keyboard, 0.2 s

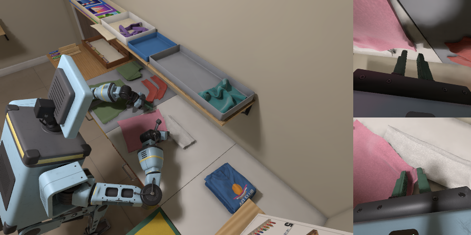R -34 1027 767, 42 65 64, 91 -29 -31, 23. L -145 1029 992, 77 64 -1, -1 2 100, 23. Base. Camera 1831, 3 75 66, 100 -3 0

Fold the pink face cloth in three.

R> a1 r7 s4 i1 e2 j2 L> a5 r7 w1 k1 q1
